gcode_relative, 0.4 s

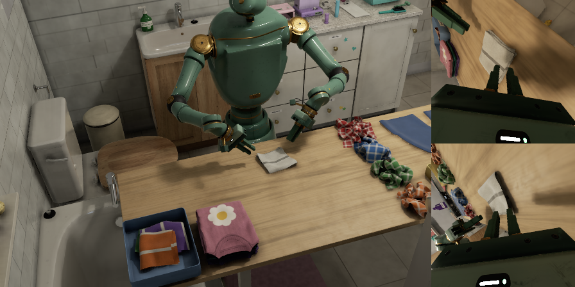R 614 -178 72, 17 69 -70, -16 -68 -71, 17. L 594 11 66, 22 -66 -72, -30 65 -70, 17. Base. Camera 1988 -617 1243, -77 16 -62, 26 96 -7

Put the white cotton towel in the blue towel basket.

T1 G91 G1 X-5.9 Y1.2 Z5.0 A-4.2 B-3.1 C3.2 S55.9
T2 G91 G1 X0.7 Y-1.5 Z0.4 A0.2 B0.0 C0.0 S14.0
